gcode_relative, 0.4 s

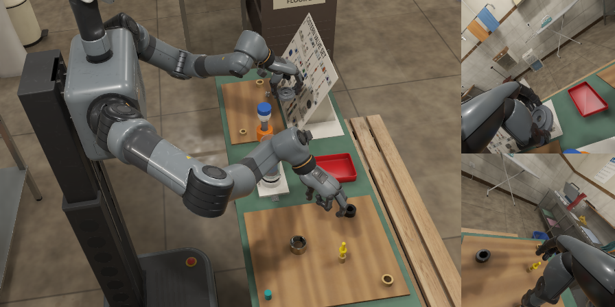R 585 -269 169, -1 0 -100, 73 -68 0, 79, tips 16 -1 124, 28 94 125, 6 94 125, -13 40 66. L 560 121 265, 1 0 -100, -99 -16 -1, 49, tips 17 -14 123, 26 -79 125, 6 -80 124, -14 -43 56. Base. Camera 283 -1166 1310, 4 71 -70, 99 -14 -8

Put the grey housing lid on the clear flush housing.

T1 G91 G1 X25.4 Y-66.9 Z-37.3 A0.1 B-0.2 C-6.2 S79.0
T2 G91 G1 X-48.7 Y-79.3 Z21.1 A0.0 B0.0 C-9.9 S33.8
